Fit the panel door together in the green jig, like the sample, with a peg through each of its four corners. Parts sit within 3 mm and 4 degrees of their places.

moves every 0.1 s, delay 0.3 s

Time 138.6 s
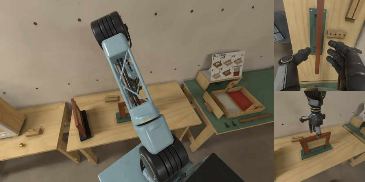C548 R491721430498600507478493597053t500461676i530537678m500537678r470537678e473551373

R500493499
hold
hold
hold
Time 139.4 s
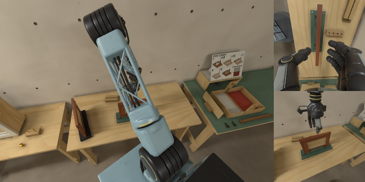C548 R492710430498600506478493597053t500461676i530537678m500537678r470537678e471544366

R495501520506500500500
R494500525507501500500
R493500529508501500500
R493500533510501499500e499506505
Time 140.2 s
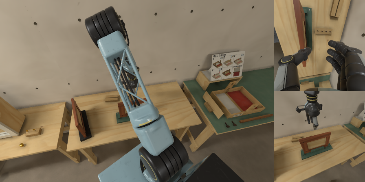C548 R488711447499597523480478595053t500461676i530537678m500537678r470537678e471547368

R496494545514504497500
R498493545514505496500
R498492544514506495500
R502491542513507495500e508509512
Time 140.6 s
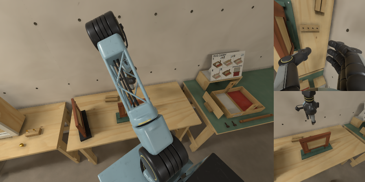C548 R486709465502592539483462591053t500461676i530537678m500537678r470537678e469551371

R504491539512509494500e506511511
R505492535510510494500
R508492530508511493500
R511493526507512493500
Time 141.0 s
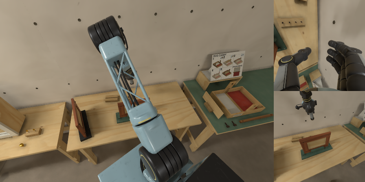C548 R486706483513583554487447584053t500461676i530537678m500537678r470537678e469556375

R509497519505513493500
R508500512503513493500
R510502506500514494500e499516510
R509505500498514495500
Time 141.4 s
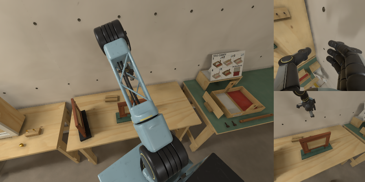C548 R490703495529575559495440579053t500461676i530537678m500537678r470537678e472561380

R507506496496514495500e500516510
R504509490493514496500e500516510
R502510486491513497500
R499512482490512499500e503515509
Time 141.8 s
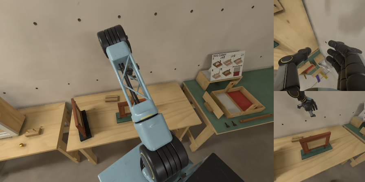C548 R494704496546573551507440580053t500461676i530537678m500537678r470537678e473567384

R496513480489512500500
R492513478487512501500e502516508
R490512477486511502500
R486511477486509503500e502513507
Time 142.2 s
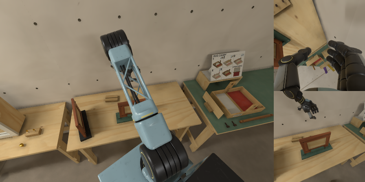C548 R495709490556576532520450584053t500461676i530537678m500537678r470537678e473573388

R485510477487508504500
R484509477487507504500e502512506
R484507479487506505500
R484506481488505505500e503510506
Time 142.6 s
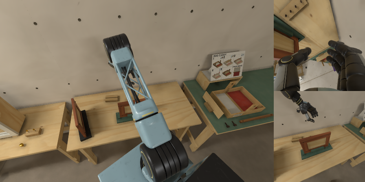C548 R490714480557582509534467588053t500461676i530537678m500537678r470537678e475579391

R485504483489505505500
R485503485491504505500e501508504
R487503487492503504500
R489502490493502504500
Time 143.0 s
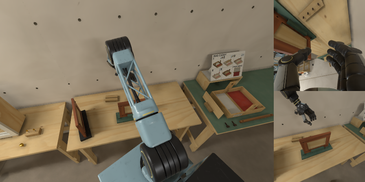C548 R483717471551585490542485589053t500461676i530537678m500537678r470537678e476583393

R492501492495502503500
R495500495496502502500
R497500497
R499500499
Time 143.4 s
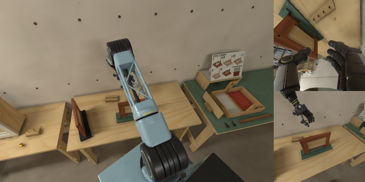C548 R478718465546586479546497589053t500461676i530537678m500537678r470537678e477586395

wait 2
Rt500499500i500501500r500501500
Rt500491503i500516503m500509502r500516503
Rt500474505i500544501m500526504r500538503
Rt500456502i500567491m500541502r500571488
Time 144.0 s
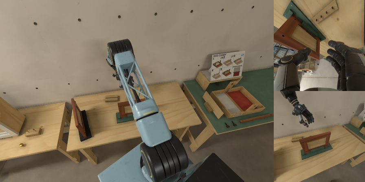C548 R477718464544586476547500588053t500461676i530537678m500537678r470537678e477587395

Rt500454498i500572476m500540499r500566481
Rt500469496i500546479m500530496r500549477
Rt500486496m500516496r500519488
Rt500493497i500508493r500510493
